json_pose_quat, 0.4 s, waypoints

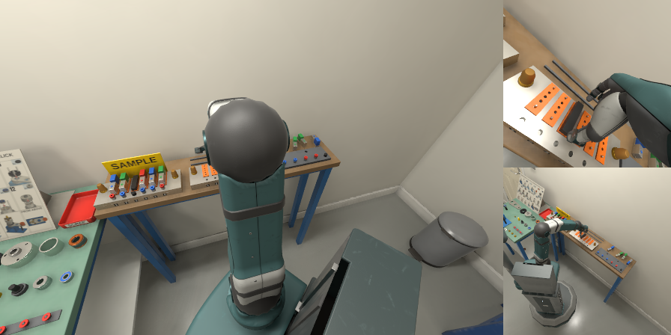R 446 -288 76, -2 -1 -100, 80 -60 -1, 46, tips 15 5 124, 15 88 125, 6 44 74. Base. Head -53 44. Camera -10 107 600, 43 -57 -69, -80 -60 0
{"arm": {"position": [0.446, -0.288, 0.076], "rotation": [0.001, 0.894, 0.449, -0.011], "gripper": 0.046, "thumb": [0.015, 0.005, 0.124], "index": [0.015, 0.088, 0.125], "middle": [0.006, 0.044, 0.074]}, "base": [0.000, 0.000, 0.000], "head": [-0.924, 0.768]}

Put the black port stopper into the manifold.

{"arm": {"position": [0.396, -0.345, 0.082], "rotation": [0.035, 0.891, 0.448, -0.058], "gripper": 0.021, "thumb": [0.015, 0.022, 0.124], "index": [0.015, 0.069, 0.125]}}
